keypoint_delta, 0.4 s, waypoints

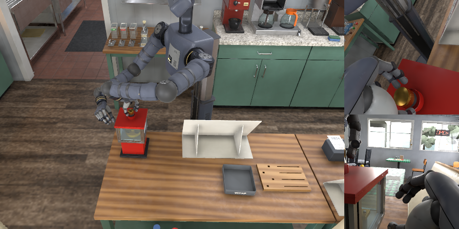R -337 1018 1123, 55 62 -56, -23 -53 -82, 41, tips 15 19 124, 24 75 125, 6 75 125, -10 40 66, -21 39 60. L -212 926 1102, 0 100 -1, -66 0 -75, 42, tips 15 -18 124, 24 -75 125, 6 -75 125, -10 -40 66, -21 -39 59. Base. Camera 2000, 1 65 76, 100 -1 0

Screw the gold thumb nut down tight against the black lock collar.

R500500500501502503499497496t500500500i500501500m500501500r500500500l500500500 L500501498529500482471500520t501500500i500500500m500500500l500499499 B500500500
